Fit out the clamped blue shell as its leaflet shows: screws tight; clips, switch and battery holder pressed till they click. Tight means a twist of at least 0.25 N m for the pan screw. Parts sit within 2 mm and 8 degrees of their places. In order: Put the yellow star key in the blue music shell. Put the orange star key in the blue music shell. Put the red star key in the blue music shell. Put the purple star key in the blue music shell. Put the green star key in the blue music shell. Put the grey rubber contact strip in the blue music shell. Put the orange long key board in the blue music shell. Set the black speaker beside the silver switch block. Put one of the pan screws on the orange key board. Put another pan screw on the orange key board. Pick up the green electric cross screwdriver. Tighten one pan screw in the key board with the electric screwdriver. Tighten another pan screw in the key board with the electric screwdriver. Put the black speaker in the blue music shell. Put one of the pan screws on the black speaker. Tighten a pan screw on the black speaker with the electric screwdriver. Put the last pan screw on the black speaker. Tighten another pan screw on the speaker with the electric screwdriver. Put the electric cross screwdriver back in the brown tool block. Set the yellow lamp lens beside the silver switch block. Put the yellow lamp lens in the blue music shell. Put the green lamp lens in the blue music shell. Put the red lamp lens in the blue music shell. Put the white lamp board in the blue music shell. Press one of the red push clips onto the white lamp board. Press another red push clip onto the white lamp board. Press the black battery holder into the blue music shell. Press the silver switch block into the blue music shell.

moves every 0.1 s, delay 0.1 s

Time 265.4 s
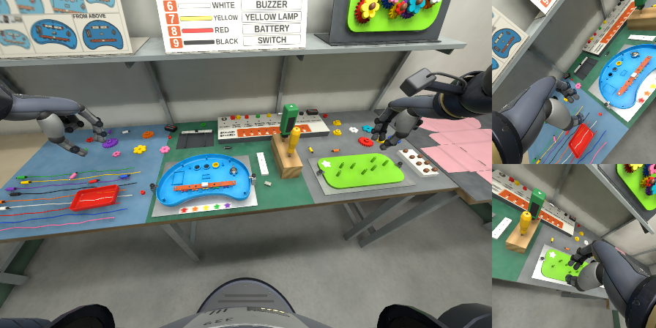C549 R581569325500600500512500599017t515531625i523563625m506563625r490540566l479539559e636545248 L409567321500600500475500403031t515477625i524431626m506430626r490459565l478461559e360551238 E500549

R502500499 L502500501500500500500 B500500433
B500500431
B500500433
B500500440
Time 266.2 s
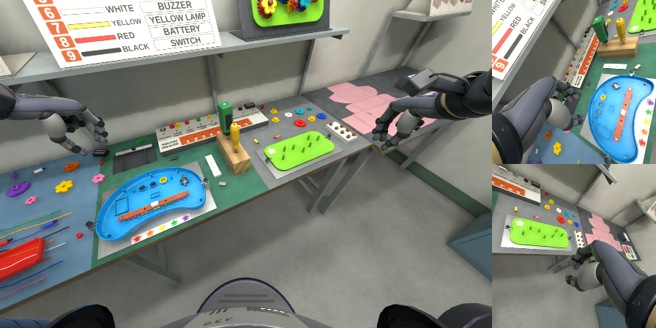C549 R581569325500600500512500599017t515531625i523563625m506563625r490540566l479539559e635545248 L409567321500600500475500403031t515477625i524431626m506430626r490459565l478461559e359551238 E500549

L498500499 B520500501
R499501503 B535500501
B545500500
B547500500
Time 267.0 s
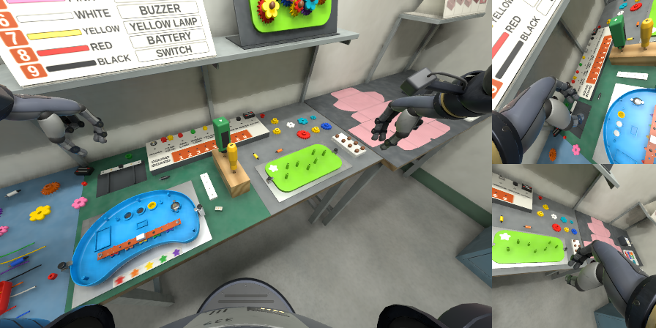C549 R581569325500600499512501599017t515531625i523563625m506563625r490540566l479539559e635545247 L408567320500600499475499403031t515477625i524431626m506430626r490459565l478461559e360551236 E500549

B499500514
B500500524
R498501503 L499501502 B500500533
B500500541
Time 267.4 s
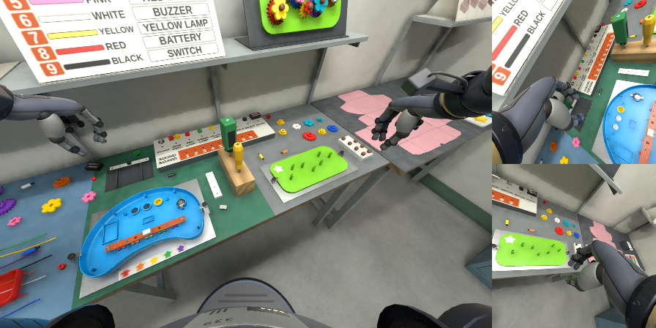C549 R581569325500600500512500599017t515531625i523563625m506563625r490540566l479539559e635545248 L408567321500600500475500403031t515477625i524431626m506430626r490459565l478461559e360551237 E500549

B500500548
L499499498 B500500555
B500500561
R499500501 B500500566
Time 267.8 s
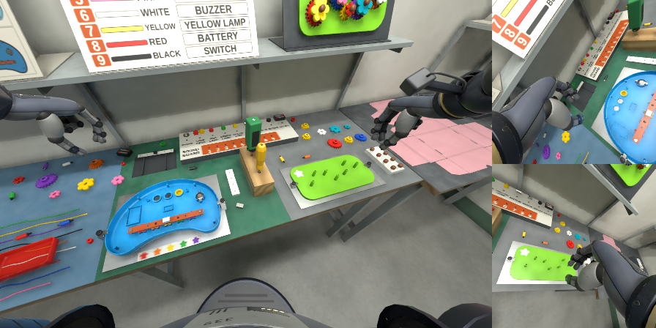C549 R581569325500600500512500599017t515531625i523563625m506563625r490540566l479539559e635545249 L408567320500600500475500403031t515477625i524431626m506430626r490459565l478461559e360551237 E500549

B500500571
L499500499 B500500576
B500500579
R500500500 B500500581
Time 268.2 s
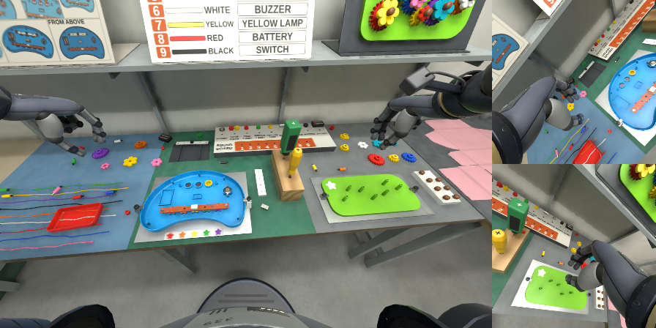C549 R581569325500600500512500599017t515531625i523563625m506563625r490540566l479539559e636545245 L408567320500600500475500403031t515477625i524431626m506430626r490459565l478461559e360551241 E500549

B500500583
B500500584
B500500584
B500500582
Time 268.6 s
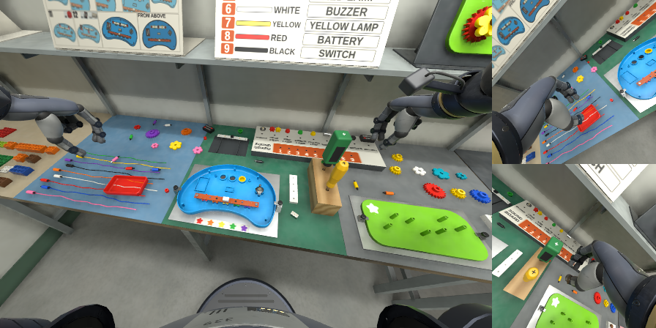C549 R581569325500600500512500599017t515531625i523563625m506563625r490540566l479539559e635545249 L408567320500600500475500403031t515477625i524431626m506430626r490459565l478461559e360551237 E500549

B500500580
B500500576
B500500573
B500500568
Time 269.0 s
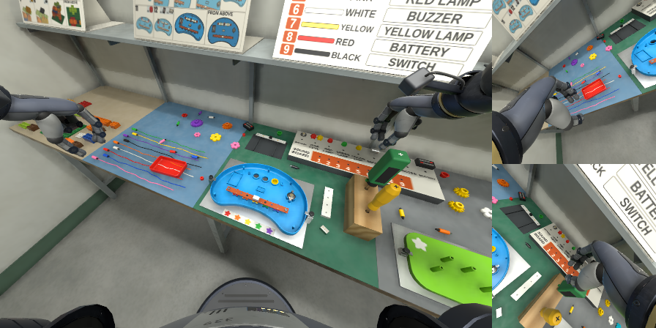C549 R581569325500600500512500599017t515531625i523563625m506563625r490540566l479539559e635545249 L408567320500600500475500403031t515477625i524431626m506430626r490459565l478461559e360551237 E500549

B500500562
L501500500 B500500556
B500500549
R501500499 B500500542
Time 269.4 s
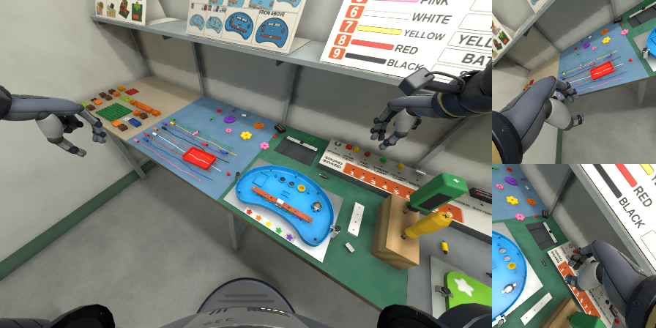C549 R581569325500600500512500599017t515531625i523563625m506563625r490540566l479539559e635545249 L408567320500600500475500403031t515477625i524431626m506430626r490459565l478461559e360551237 E500549

B500500533
B500500525
R501500500 L501500501 B500500517
R502500499 B500500509
